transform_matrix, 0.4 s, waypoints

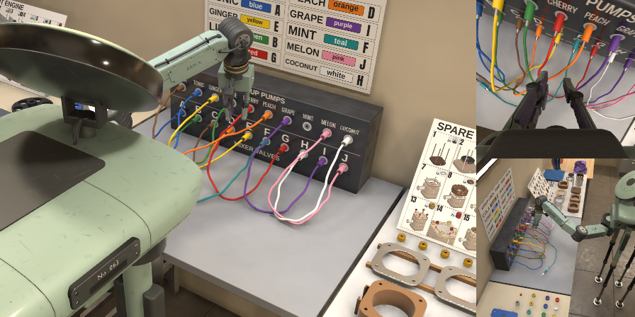R 814 130 217, 24 8 -97, 32 -95 0, 28. Base. Camera -378 -583 923, 73 43 -52, 53 -85 4
matrix: 0.917 0.319 0.239 0.814 0.309 -0.948 0.081 0.130 0.253 -0.001 -0.968 0.217; gripper: 0.028
base: 0.000 0.000 0.000

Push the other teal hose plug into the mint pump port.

matrix: 0.799 0.570 0.189 0.740 0.554 -0.821 0.136 0.263 0.233 -0.004 -0.973 0.201
